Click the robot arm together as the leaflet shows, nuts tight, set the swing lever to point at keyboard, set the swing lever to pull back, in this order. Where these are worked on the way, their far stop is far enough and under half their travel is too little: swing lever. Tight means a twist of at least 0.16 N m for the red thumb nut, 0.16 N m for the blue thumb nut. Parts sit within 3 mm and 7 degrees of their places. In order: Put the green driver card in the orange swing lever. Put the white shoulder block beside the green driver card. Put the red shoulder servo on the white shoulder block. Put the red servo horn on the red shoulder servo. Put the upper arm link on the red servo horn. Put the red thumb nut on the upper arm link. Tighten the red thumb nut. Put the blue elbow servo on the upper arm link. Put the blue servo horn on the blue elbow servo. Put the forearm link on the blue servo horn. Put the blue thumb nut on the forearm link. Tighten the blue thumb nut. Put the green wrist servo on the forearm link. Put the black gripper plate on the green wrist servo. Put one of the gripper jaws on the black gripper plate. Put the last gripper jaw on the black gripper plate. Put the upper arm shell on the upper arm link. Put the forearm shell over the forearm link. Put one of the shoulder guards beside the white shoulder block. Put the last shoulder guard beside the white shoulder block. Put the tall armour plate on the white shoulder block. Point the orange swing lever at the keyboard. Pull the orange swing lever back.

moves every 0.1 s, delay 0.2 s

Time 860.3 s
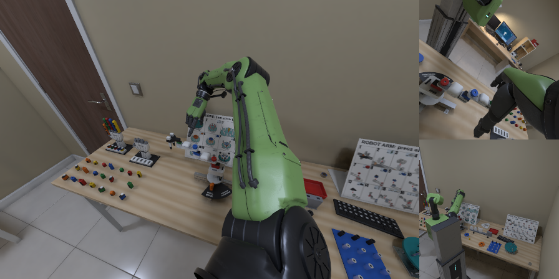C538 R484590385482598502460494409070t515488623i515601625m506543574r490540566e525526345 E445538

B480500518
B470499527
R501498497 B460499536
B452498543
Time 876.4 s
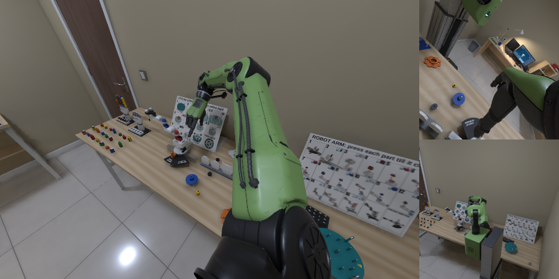C538 R484591385481598502459494409070t515488623i515601625m506543574r490540566e525528345 E445538

R500520500e500522500
R500517500e500520499
R500509500e500513499
hold
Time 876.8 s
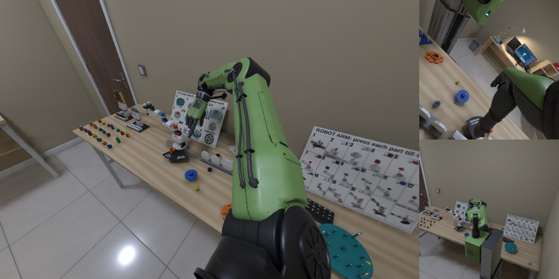C538 R484591385481598502459494409070t515488623i515601625m506543574r490540566e525527345 E445538

R499499499
hold
hold
R500501500
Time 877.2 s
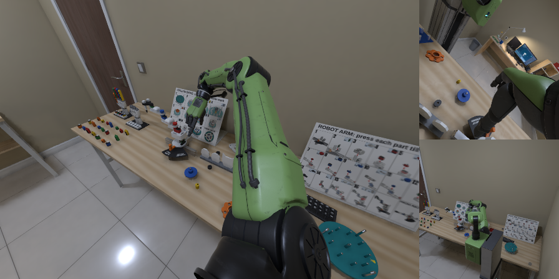C538 R484590385481598502459494409070t515488623i515601625m506543574r490540566e525526345 E445538

hold
hold
hold
R504512503501501502500t500507501i500498500
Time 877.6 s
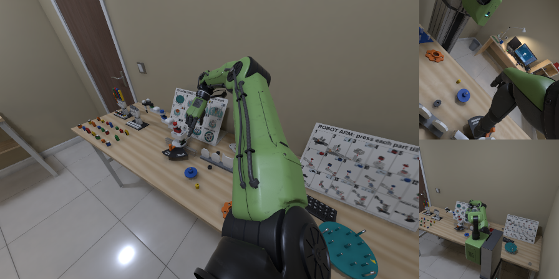C538 R484590385481598502459494409070t515488623i515601625m506543574r490540566e525526345 E445538

R509525507502503503500t500516501i500490500
R514536509503505504500t500516501i500490500
R517540510504505505500t500513500i500493499
R519541509504505505500t500513500i500491499
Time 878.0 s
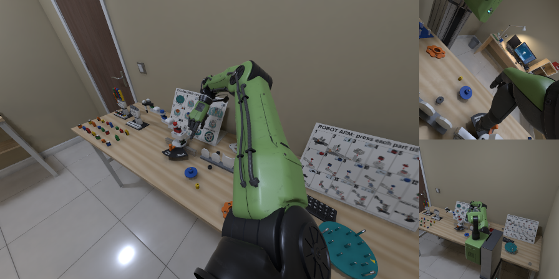C538 R487599388478597505455495411051t515502624i515591626m506543574r490540566e529530346 E445538

R519540507505506504500t500514500i500489500
R516535505504505503500t500512500i500488500
R514530503504504502500t500510500i500488500
R509524502504503502500t500508500i500488500
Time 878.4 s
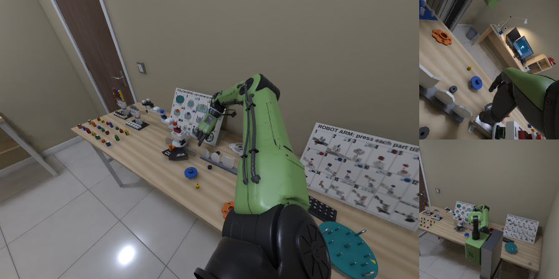C538 R494615391472595513449497414029t515517624i515579626m506543574r490540566e536538347 E445538

R504518501504502502500t500508500i500488500
R500510500t500509500i500495500
Rt500503500i500494500
Rt500504500
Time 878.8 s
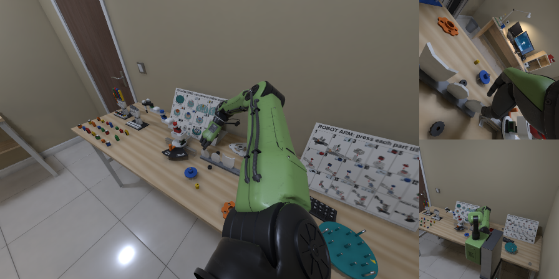C538 R496623392471594518446500416012t515528624i515566626m506543574r490540566e540541347 E445538

Rt500502499i500495499
Rt500502500i500499500
R501499501500499500500
R502499501
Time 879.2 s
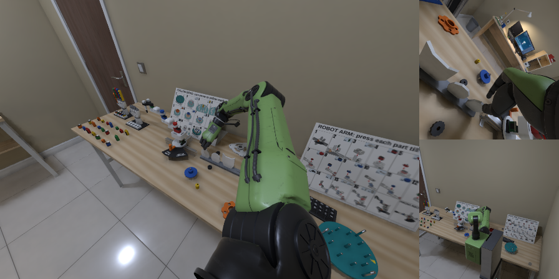C538 R496623392471594518447500416006t515531624i515561625m506543574r490540566e540541347 E445538

R502499501500499500500
hold
R500500500
hold
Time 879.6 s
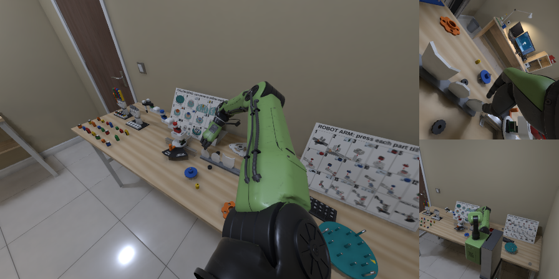C538 R497623392471594518448500415007t515531624i515562626m506543574r490540566e540541347 E445538

hold
R499505500e499505500
R500512500e499513500
R500518500e500518500
R500517501e500517500
R500510500
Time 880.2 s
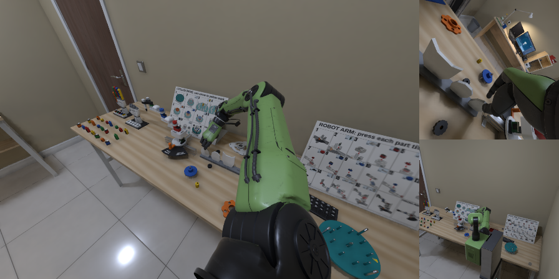C538 R497623392471594518448500415007t515531624i515562626m506543574r490540566e540541347 E445538

hold
hold
hold
hold
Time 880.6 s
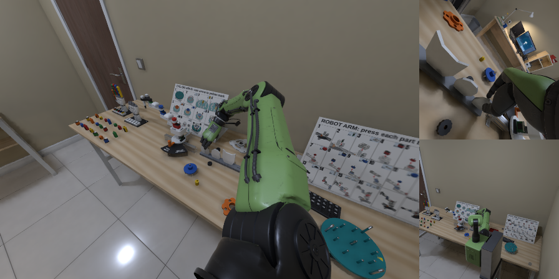C538 R497622392470594518448500415007t515531624i515562626m506543574r490540566e540541347 E445538

Rt500502500i500497500
Rt500505500i501494500
Ri501494500
Rt500505500i501493500
Rt500505500i501494500
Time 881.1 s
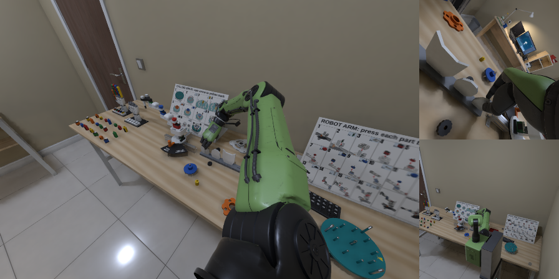C538 R497623392471594518448500415000t515535624i516557626m506543574r490540566e540541347 E445538

Rt500505500i501494499
Rt501504499i501494498
Rt501508496i501491496m500500497r500500498
Rt502513494i502489495r500500497
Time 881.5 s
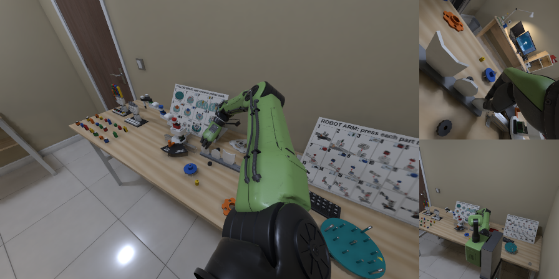C538 R497623392471594518448500415000t515536625i517553626m506543574r490540566e540541347 E445538

Rt501515494i501491496m500500497r500500497
Rt501514496i501493497m500500497r500500497
Ri501493497m500500497r500500497
hold
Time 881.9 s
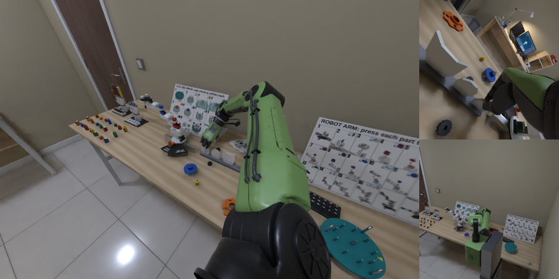C538 R497623392471594518448500415000t515535625i517551625m506543570r490540562e540541347 E445538

Rm500500497r500501497
R499497500
R499490500m500500497r500501497e499490500
R500482500e499482500
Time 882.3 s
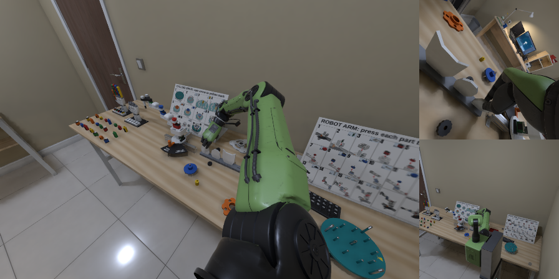C538 R497622392470594518448500415000t515535625i517551625m506544567r490541559e540541347 E445538

R500480499m500501497r500501498e500479500
R500486499e500485500
Re500493500
hold
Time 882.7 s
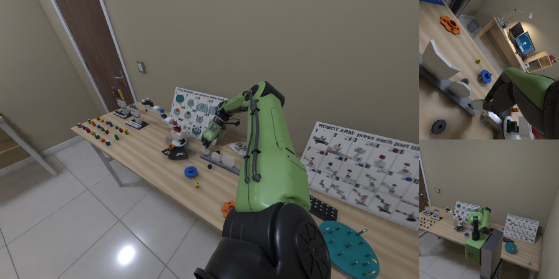C538 R497622392470594518448500415000t515535625i517551625m506544563r490542556e540541347 E445538

R500500500
hold
hold
R500491500498499499500
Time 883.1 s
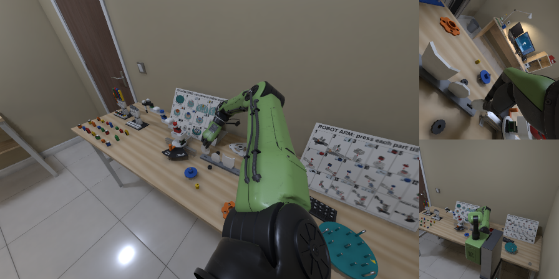C538 R497622392470594518448500415000t515535625i517551625m506545563r490542556e540541347 E445538

R500481501496499497500
R499469502494499495500
R498461501492499494500t503514495i501494497r500501500
R499458500493499494500
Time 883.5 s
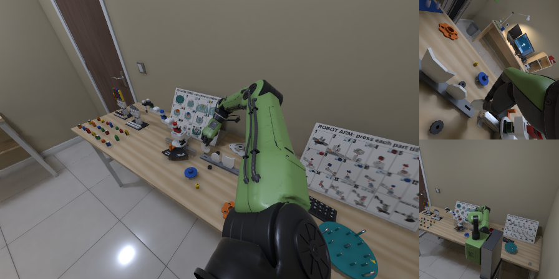C538 R497615392474596513449497414000t515535625i517551625m506545563r490542556e536539347 E445538

R499462500494499496500
R500476500497500498500
R500490500499500499500
R500499499
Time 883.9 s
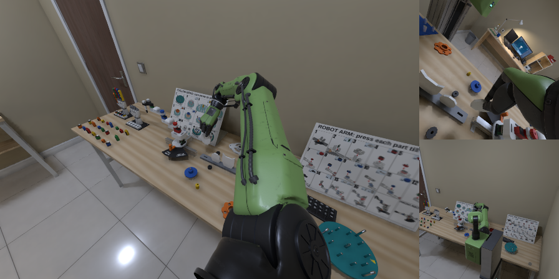C538 R497601392479598505449494414000t515535624i517551625m506545563r490543556e532535347 E445538

hold
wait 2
R500500499500500500500
hold
hold
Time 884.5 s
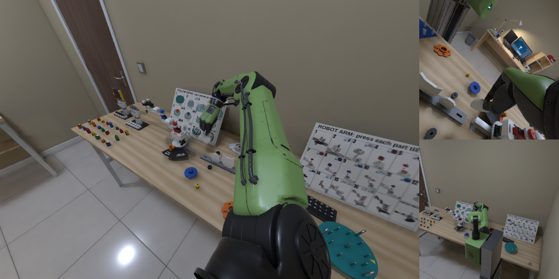C538 R497601392480598504449493414000t515535624i517551625m506545563r490543556e532535347 E445538

R500499500
R500495500e500495500
R500488500e500488500
R500481499e500481500
R500475499e500477500
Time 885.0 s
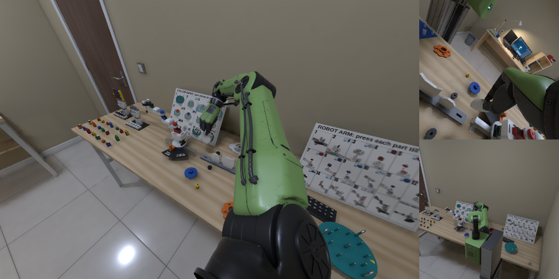C538 R497600392480598504449493414000t515535624i517551625m506545563r490543556e532535347 E445538

R500470499e500475500
R500472500e500475500
R500475500e500477500
R500478499t503515495i501495497e500478500
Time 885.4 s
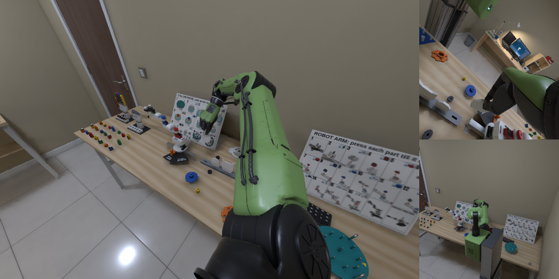C538 R497599392480598504449493414000t515535624i517551625m506545563r490543556e532534347 E445538

R500478499e500478500
R500477499e500477500
R500479499e500478500
R500485499e501482500
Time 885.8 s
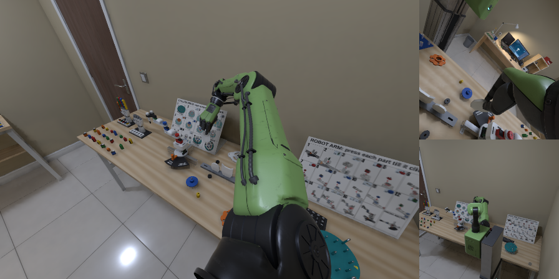C538 R497599392480598504449493414000t515535624i517551625m506545563r490543556e532535347 E445538

hold
hold
hold
hold
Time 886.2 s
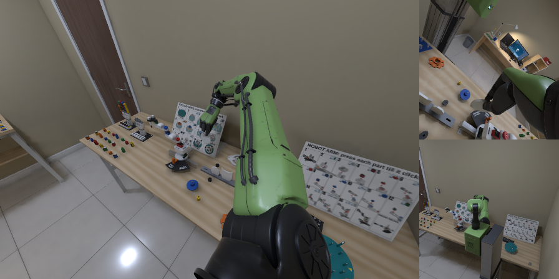C538 R497601392480598504449493414000t515535624i517551625m506545563r490543556e532535347 E445538

hold
B500500499
B500500489
B500500471
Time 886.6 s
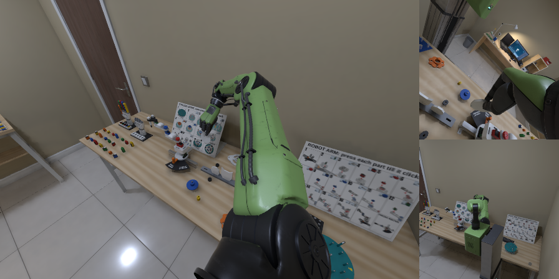C538 R497601392480598504449493414000t515535624i517551625m506545563r490543556e532535347 E445538

R502499500 B500500455
R504499500 B500500449
B500500455
B500500470
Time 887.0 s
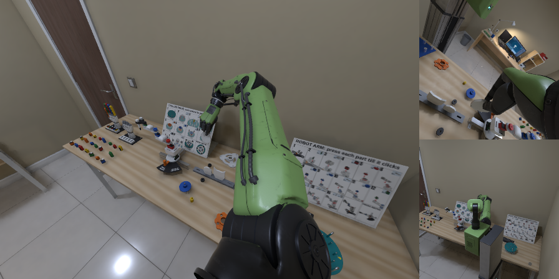C538 R497601392480598504449493414000t515535624i517551625m506545563r490543556e532535347 E445538

B503500490
R496500499 B513500506
B528500517
R495501502 B543501523
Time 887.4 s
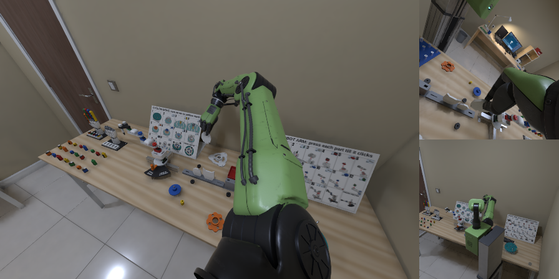C538 R497600392479598504449493414000t515535624i517551625m506545563r490543556e531535348 E445538

R494502503 B553501528
B559502530
B560502530
B556502528
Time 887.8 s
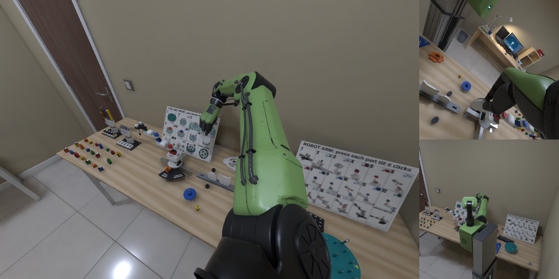C538 R497601392480598504449493414000t515535624i517551625m506545563r490543556e532535347 E445538

B546501522
B533501516
R504498498 B517500508
hold
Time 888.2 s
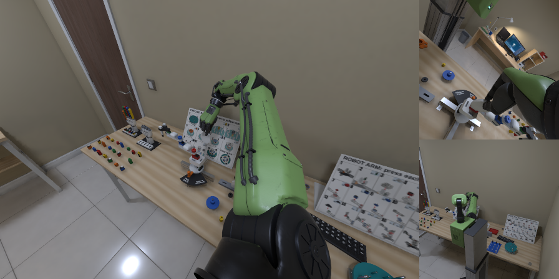C538 R497601392480598504449494414000t515535624i517551625m506545563r490543556e533535346 E445538

hold
hold
hold
hold
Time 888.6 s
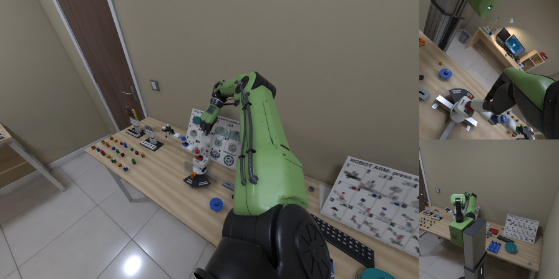C538 R497600392480598504449493414000t515535624i517551625m506545563r490543556e531535348 E445538

hold
hold
hold
R500498500
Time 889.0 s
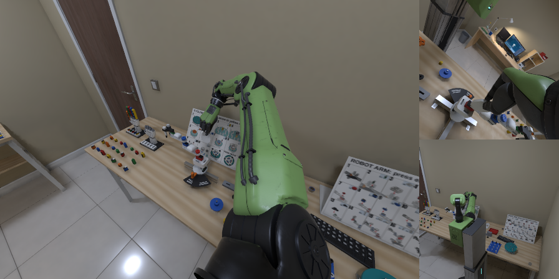C538 R497601392480598504449493414000t515535624i517551625m506545563r490543556e532535347 E445538

R499495500e500495500
R499493500e500493500
hold
hold
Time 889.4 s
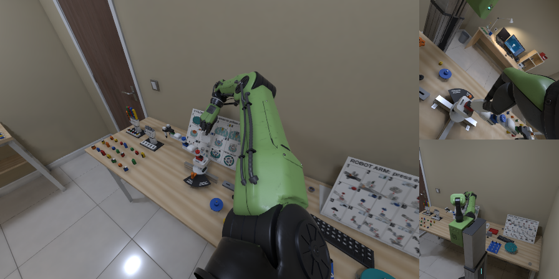C538 R497600392480598504449493414000t515535624i517551625m506545563r490543556e532535347 E445538

hold
R500502500
R500513502503502503500
R499525504506504506500
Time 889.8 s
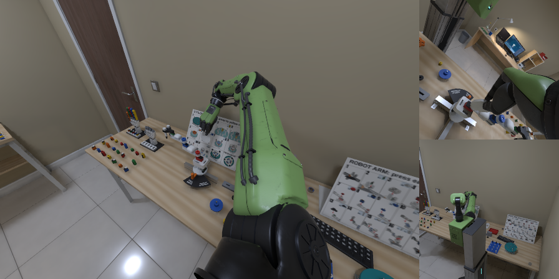C538 R497601392480598504449493414000t515535624i517551625m506545563r490543556e532535347 E445538

R497536504509506507500
R495540502509507507500
R491535495506505505500
R489525489
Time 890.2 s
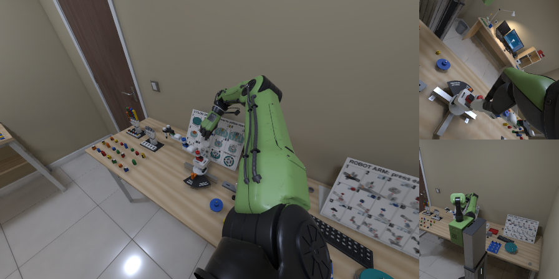C538 R495614394472595516443497418000t515535624i517551625m506545563r490543556e538538347 E445538

R488517487
R491512488
R495506493499500499500
hold
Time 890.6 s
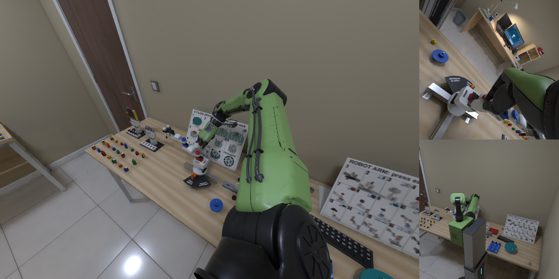C538 R491623389471594519442498419000t515535624i517551625m506545563r490543556e541540347 E445538

R500499499500500500500
hold
hold
R500497500500500500500
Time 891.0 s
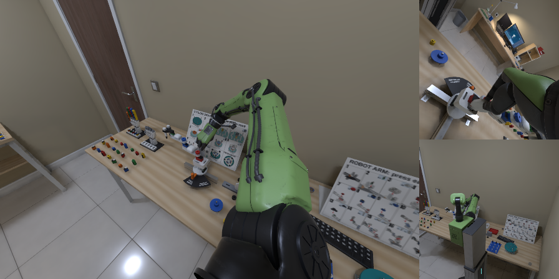C538 R491623389471594518442498419000t515535624i517551625m506545563r490543556e540540347 E445538

R500495501
R500496501
hold
hold
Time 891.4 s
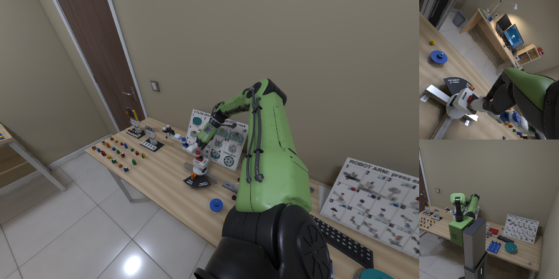C538 R491622389471594518442497419000t515535624i517551625m506545563r490543556e540539347 E445538

R501499500500500499500
R502498500499499499500
hold
hold
hold
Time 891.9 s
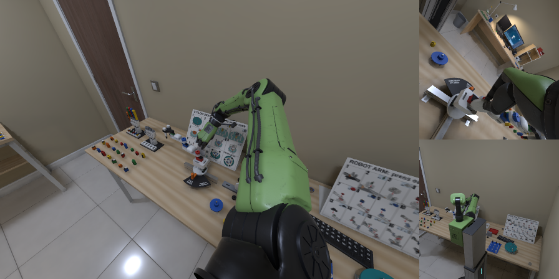C538 R492621389472594516443497418000t515535624i517551625m506545563r490543556e540539347 E445538

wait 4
R499498500
hold
R499498501
R500499500
hold
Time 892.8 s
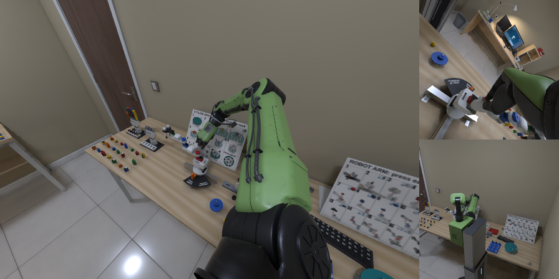C538 R491621389472594516443497418000t515536624i517551625m506545563r490543556e539539347 E445538

hold
R500502500
R500508500e501508500
R500514500e501515500
R499515500e501516500
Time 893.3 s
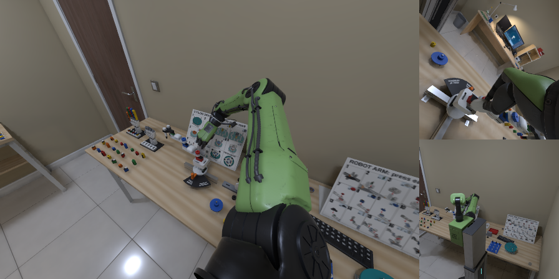C538 R491621389472594517443497418000t515536624i517551625m506545563r490543556e539540347 E445538

R499509501e501508500
hold
hold
R500502500500500500500
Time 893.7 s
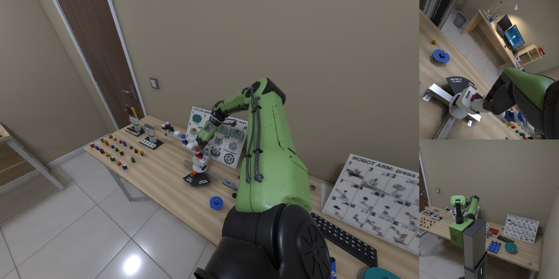C538 R491620389471594517443497418000t515536624i517552626m506545563r490543556e539539347 E445538

hold
hold
R500500500
R499498500e501496500
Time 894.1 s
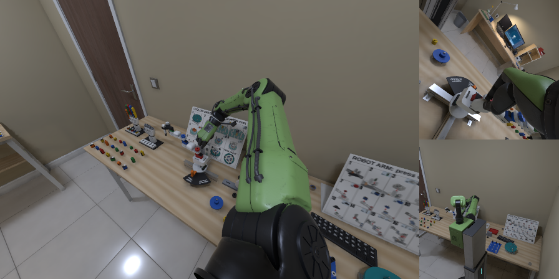C538 R491620389471594517443497418000t515536624i517552626m506545563r490543556e539539347 E445538

R499496500e501494500
R500497499
hold
hold
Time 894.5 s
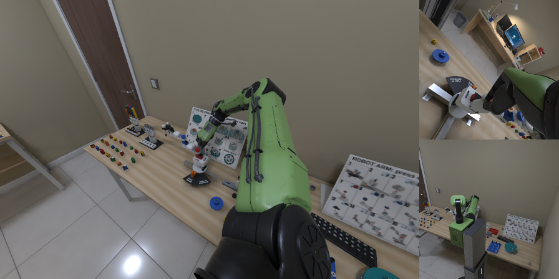C538 R491621389471594517443497418000t515536624i517552626m506545563r490543556e539539346 E445538

hold
R500492500499499501500
R500485500498498502500
R501481500498498502500
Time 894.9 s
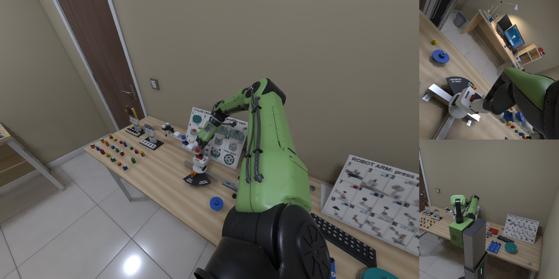C538 R491620389471594516443496418000t515536624i517552626m506545563r490543556e540539346 E445538

R501483500498498502500
R501489500
R500496500
hold
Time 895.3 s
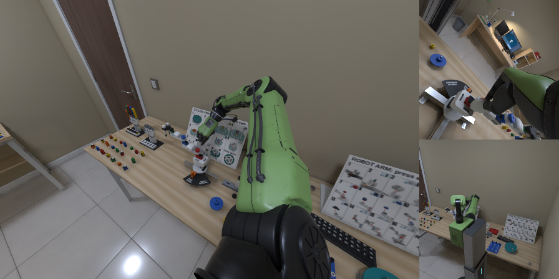C538 R492613389468594513445493416000t515536624i517552626m506545563r490543556e540538346 E445538

hold
R500502500
R500509500e500508500
R500516500e500516500
R500519500e500520500
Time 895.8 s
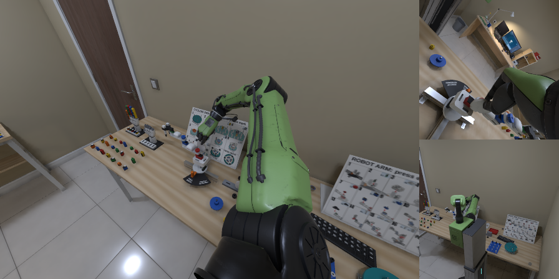C538 R492614389468594513445493417000t515536624i517552626m506545563r490543556e540538346 E445538

R500514500e499515500
R500507500e499508500
hold
hold
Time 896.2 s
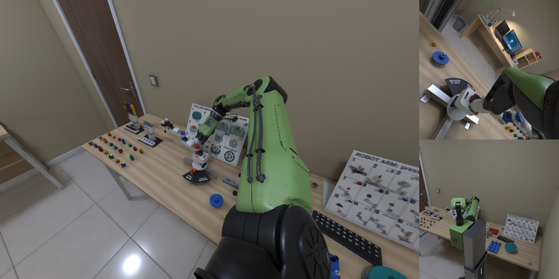C538 R492614389468594513445493417000t515536624i516552626m506545563r490543556e540538346 E445538

hold
hold
R499501499500499500500
R499501498500498501500
R499500498
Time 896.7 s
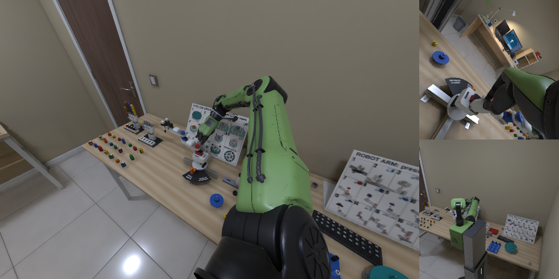C538 R492613389468594513445493416000t515536624i516552626m506545563r490543556e540538346 E445538

hold
R500500500500500500500
hold
hold
R500502499
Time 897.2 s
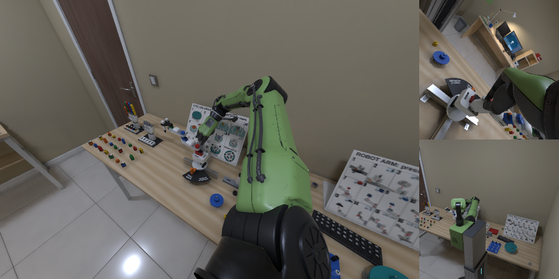C538 R491614389467594513447493416000t515536624i516552626m506545563r490543556e540538346 E445538

R500505499e499505500
R500505500e499506500
hold
hold
hold
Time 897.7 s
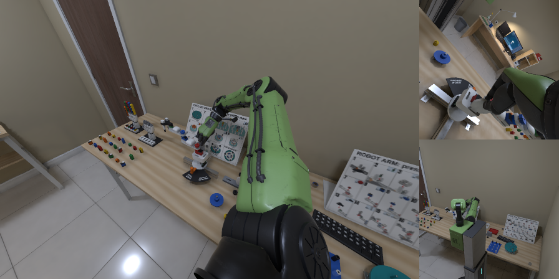C538 R491614389467594512447493416000t515537624i516552626m506545563r490543556e540538346 E445538

hold
hold
R500502500
R500506500e500506500
